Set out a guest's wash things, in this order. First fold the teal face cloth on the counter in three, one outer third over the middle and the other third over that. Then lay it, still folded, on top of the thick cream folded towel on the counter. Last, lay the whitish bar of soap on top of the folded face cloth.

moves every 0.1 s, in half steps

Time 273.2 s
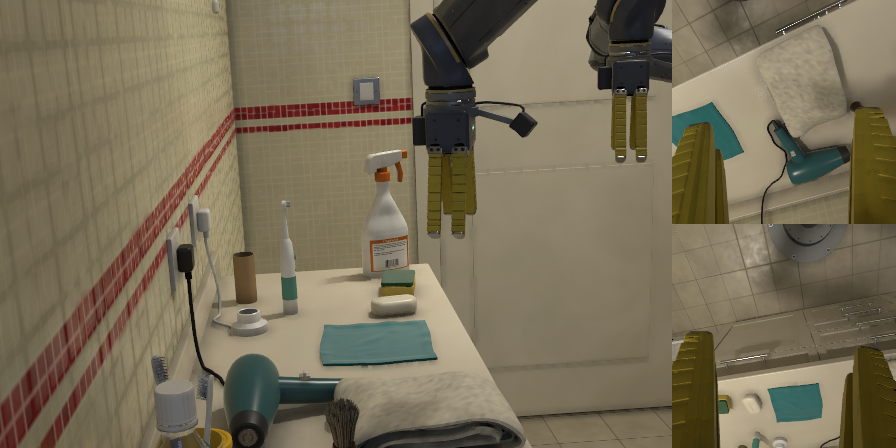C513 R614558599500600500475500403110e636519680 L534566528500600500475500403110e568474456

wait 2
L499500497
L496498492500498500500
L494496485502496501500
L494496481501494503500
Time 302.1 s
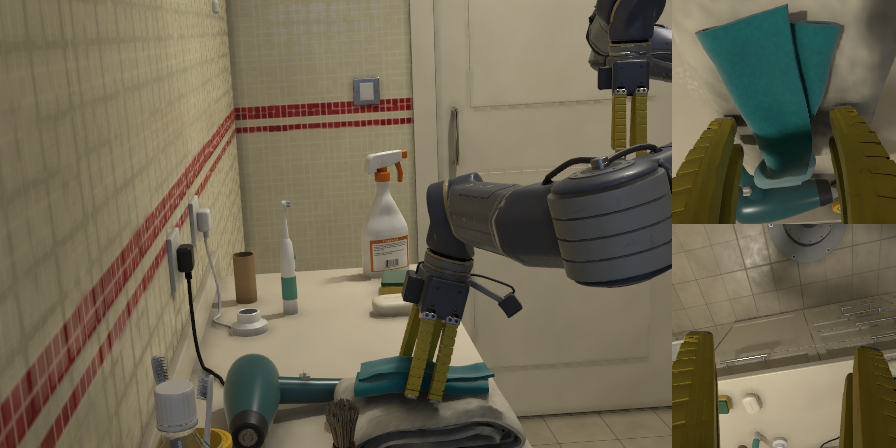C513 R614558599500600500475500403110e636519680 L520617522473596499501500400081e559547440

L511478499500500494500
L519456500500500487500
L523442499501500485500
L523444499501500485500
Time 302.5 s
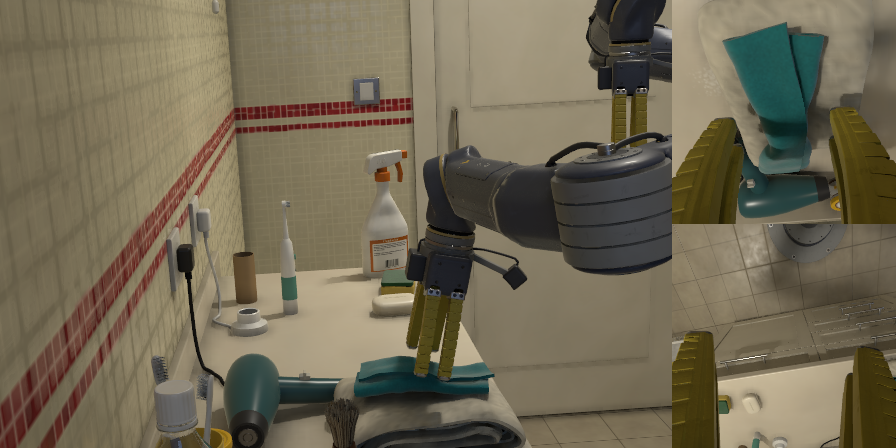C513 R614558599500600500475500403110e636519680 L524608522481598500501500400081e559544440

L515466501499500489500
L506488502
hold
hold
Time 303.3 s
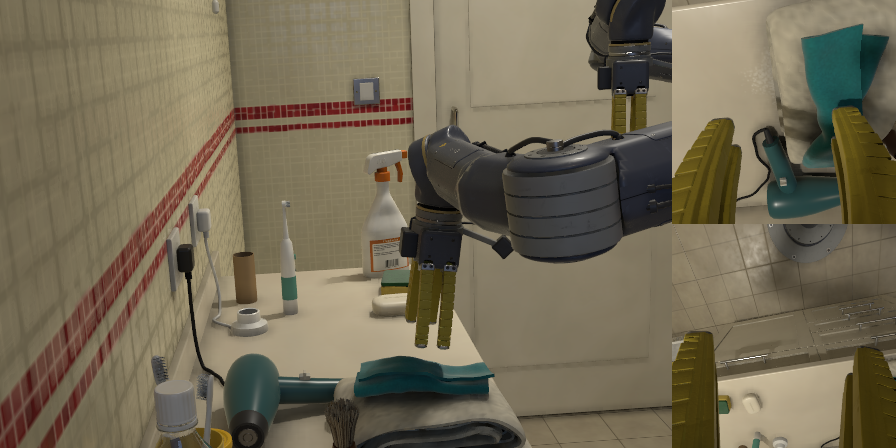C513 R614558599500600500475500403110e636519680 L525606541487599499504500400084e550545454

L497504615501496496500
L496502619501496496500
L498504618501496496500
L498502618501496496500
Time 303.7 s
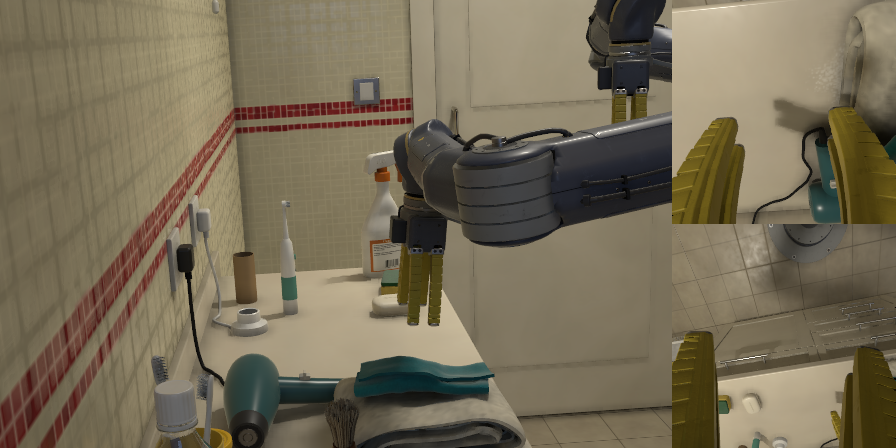C513 R614558599500600500475500403110e636519680 L524607565490600499507500400079e542546477

L496502617501496496500
L496502617501496496500e487512614
L496504617
L496504617501496496500
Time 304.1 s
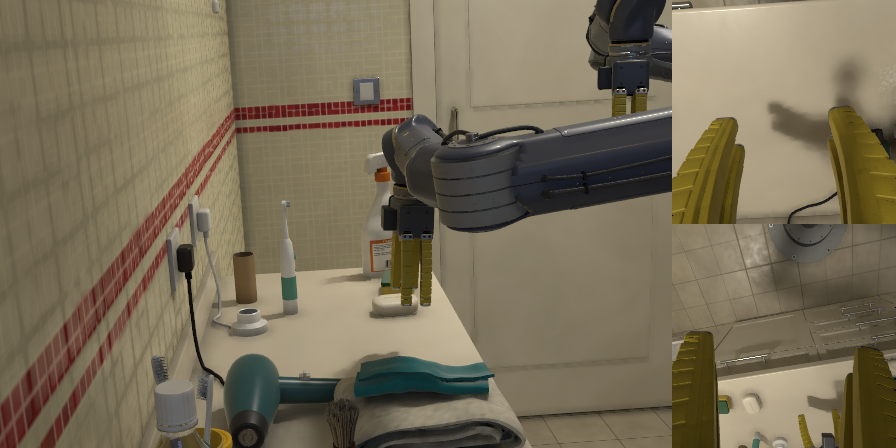C513 R614558599500600500475500403110e636519680 L523607589493600499509499400079e538548501

L496502617
L496502617503496497500
L497504615503496497500
L496504617
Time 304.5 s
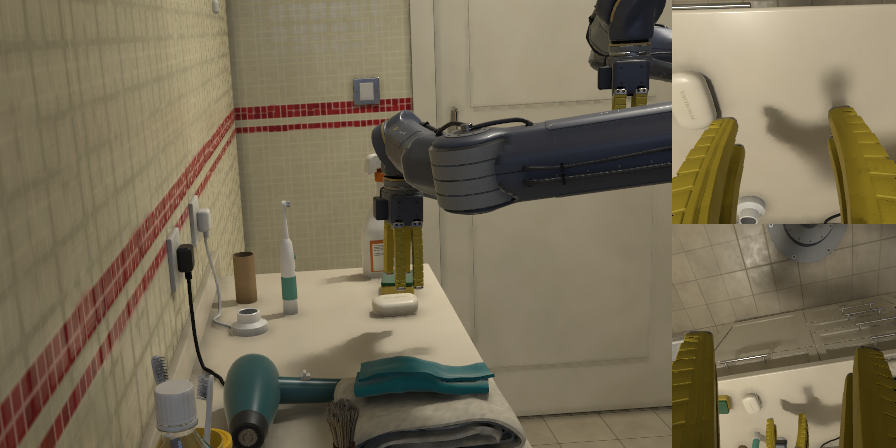C513 R614558599500600500475500403110e636519680 L522608610497600499512500401079e541548526

L496504617501496498500
L496504617501496498500
L496508613503496497500
L497516602503496499500
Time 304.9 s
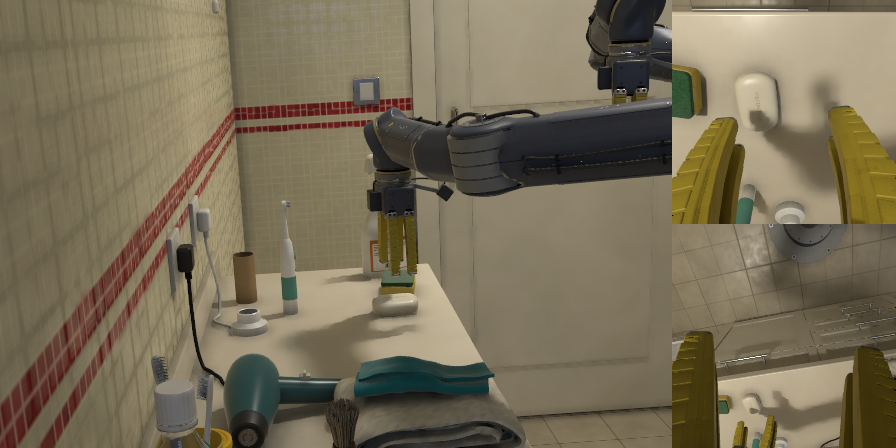C513 R614558599500600500475500403110e636519680 L521609637501600499515499401079e550548554

L498540569
L499562535
L495550509
hold
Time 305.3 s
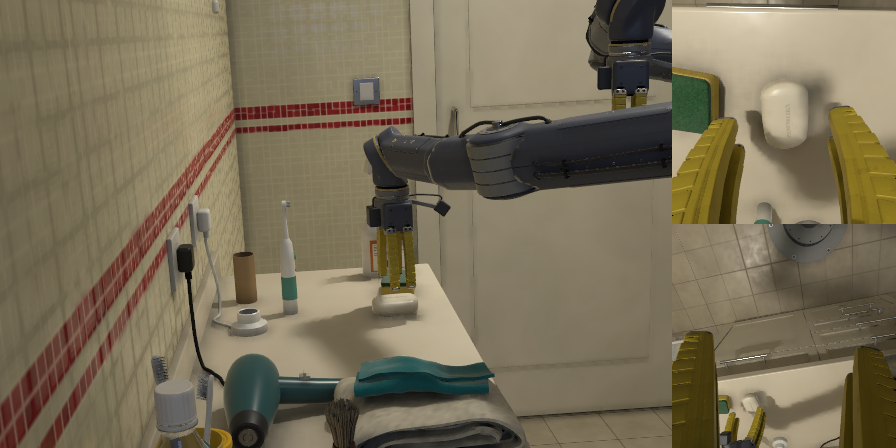C513 R614558599500600500475500403110e636519680 L521618644500600499516499401079e559552568

L498502499
hold
L498502499
hold
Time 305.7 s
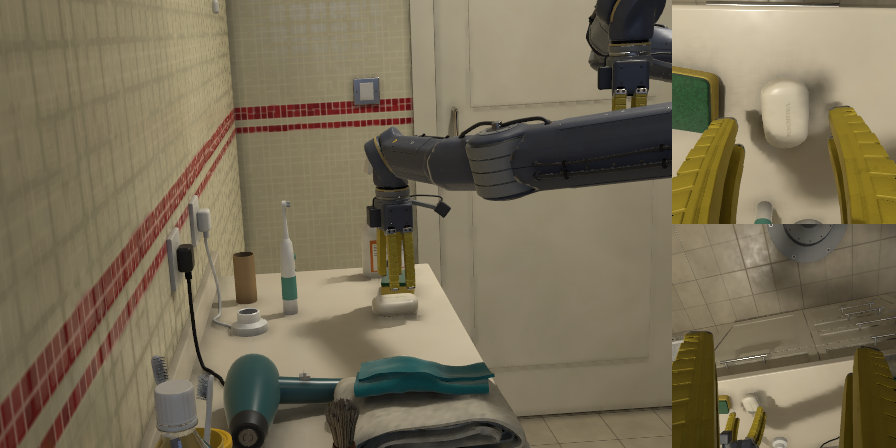C513 R614558599500600500475500403110e636519680 L521618644500600500516500401079e559552567

L498512499501502498500
L492532497503504499500
L492548497502506501500
L494548498
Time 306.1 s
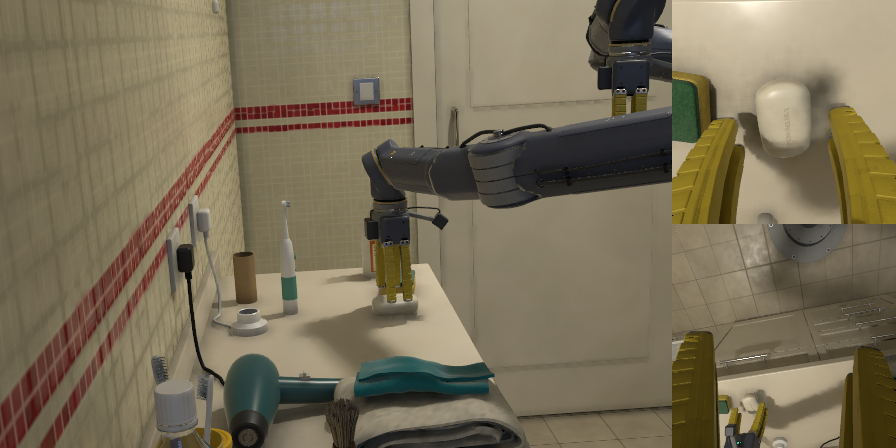C513 R614558599500600500475500403110e636519680 L520625644500600501513501401079e560555568

L497542501
L498536499
L500526500500500500500
L500514500
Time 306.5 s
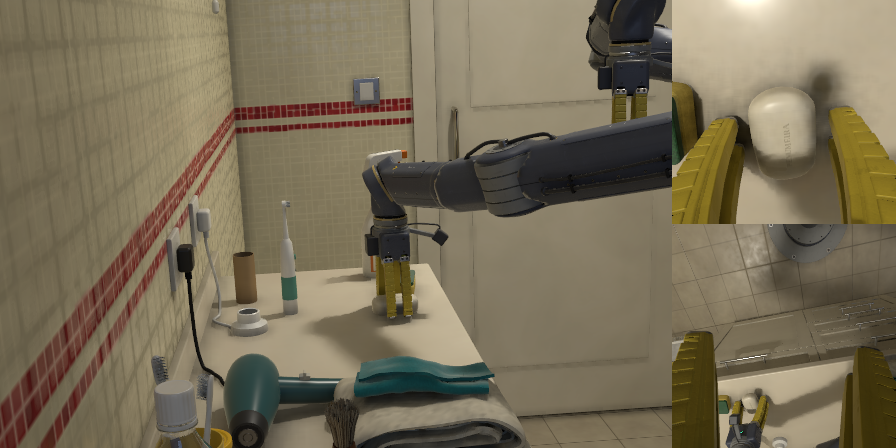C513 R614558599500600500475500403110e636519680 L520632644500600500513500401079e563559570

hold
hold
L500500500500500500463
hold
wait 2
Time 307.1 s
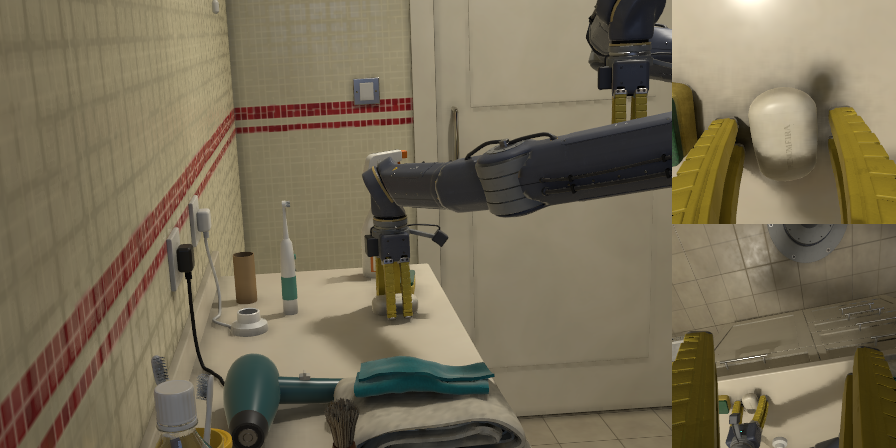C513 R614558599500600500475500403110e636519680 L520632644500600500513500401078e563559570

hold
hold
hold
hold
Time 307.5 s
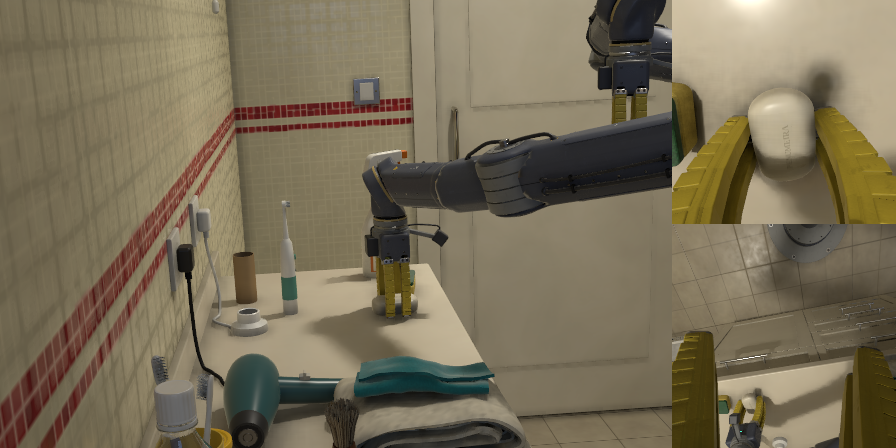C513 R614558599500600500475500403110e636519680 L520632644500600500513500401053e563559570

hold
hold
hold
hold
L499464491
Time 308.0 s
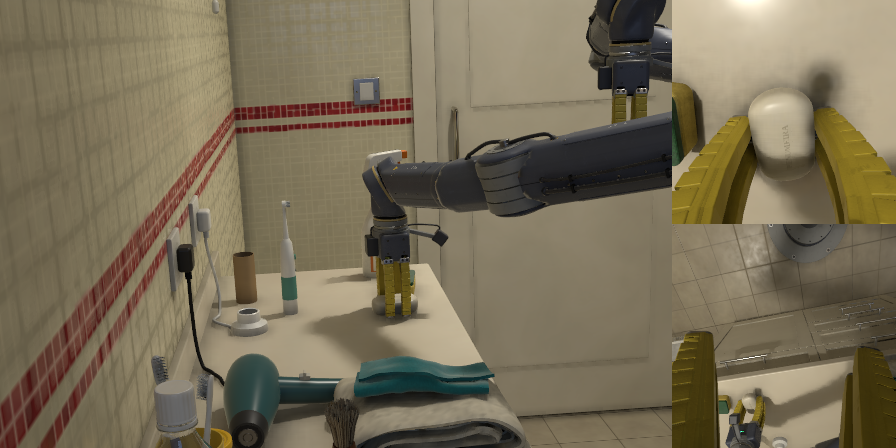C513 R614558599500600500475500403110e636519680 L520632644500600500513500401051e563559570

L500428481
L497406472
L500410468
L499422460
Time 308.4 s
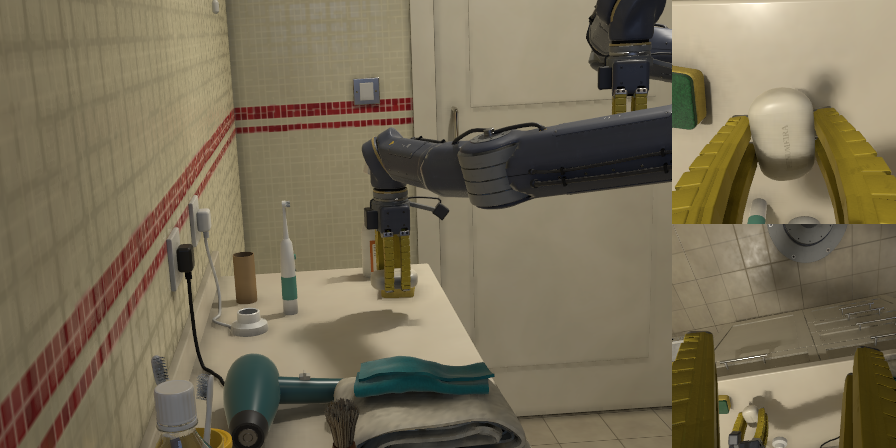C513 R614558599500600500475500403110e636519680 L520616639499600501513501401051e554553559

L500436445
L498458423499502497500
L500474407
L499486392499504497500
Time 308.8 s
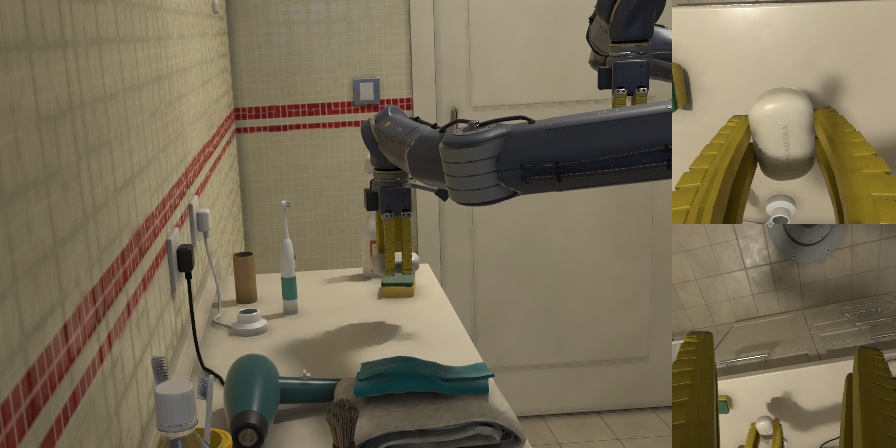C513 R614558599500600500475500403110e636519680 L520607625499600501512501401051e545549542

L498490387
L499492386499504497500
L499490384
L499490384498504499500
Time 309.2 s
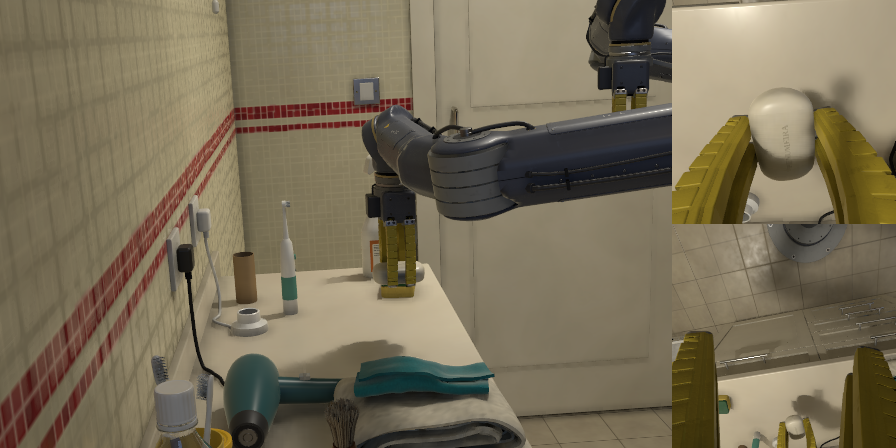C513 R614558599500600500475500403110e636519680 L520605604500600501510501400051e539548517

L499492384
L499494386499504497500
L499492384499504497500
L499492384
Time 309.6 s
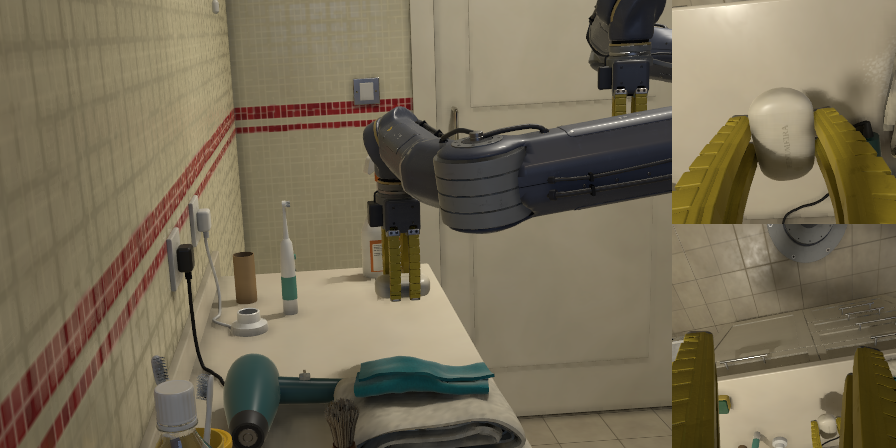C513 R614558599500600500475500403110e636519680 L520603578500600501507501400051e539546493

L499492384498504499500
L499492386
L499492386498504499500
L499492386
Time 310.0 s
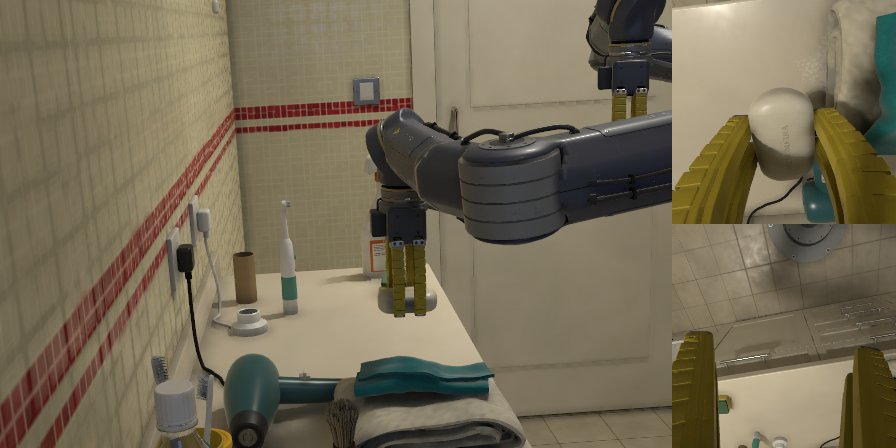C513 R614558599500600500475500403110e636519680 L520602557499600500505500400051e543544471

L498492387501504498500
L499496398
L499502409498502499500
L500516430498502499500
